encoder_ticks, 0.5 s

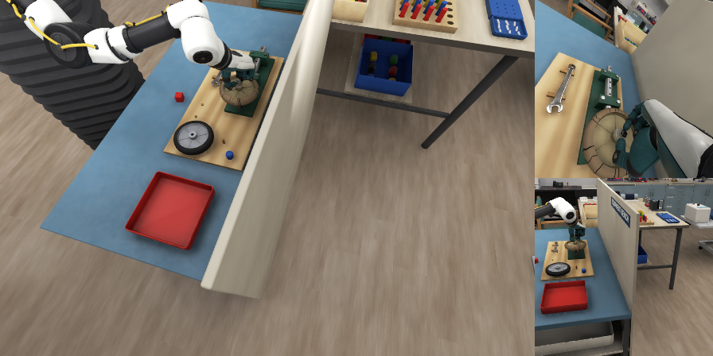R joints 32 36 71 55 -77 -42, 547 -446 110, -1 0 -100, 86 51 -1, 9, tips 19 30 107, 18 62 109, 7 45 63, -10 43 56, -22 41 50. Torso joints 380. Base. Camera 465 -1047 647, 12 44 -89, 96 -29 -2
2416,2457,2851,2678,1167,1576,9,19,30,107,18,62,109,7,45,63,-10,43,56,-22,41,50,380,0,0,2048

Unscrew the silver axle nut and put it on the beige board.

2304,2356,3022,2203,1224,2270,8,18,31,106,18,63,108,6,44,73,-10,40,65,-21,38,57,380,0,0,2048
